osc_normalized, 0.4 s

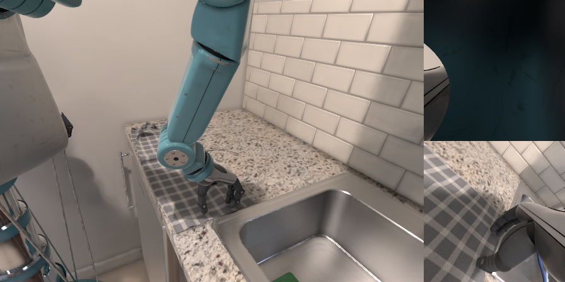R 171 -520 933, 0 0 -100, 71 -71 0, 54, tips 15 13 125, 21 81 126, 4 82 125. L 251 45 963, 14 -11 -98, -76 63 -18, 10, tips 15 -34 124, 21 -59 125, 4 -60 125. Camera -243 -619 1324, 85 25 -46, 30 -95 5

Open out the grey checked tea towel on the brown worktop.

[-0.002, -0.001, -0.031, 0.000, 0.000, 0.000, -0.12, 0.000, 0.000, 0.000, 0.000, 0.000, 0.000, 0.000, 0.000, 0.000, 0.000, 0.000, 0.000, 0.000, 0.000, 0.000, 0.79, 0.000, 0.000, 0.000, 0.000, 0.000, 0.000, 0.000, 0.000, 0.000]
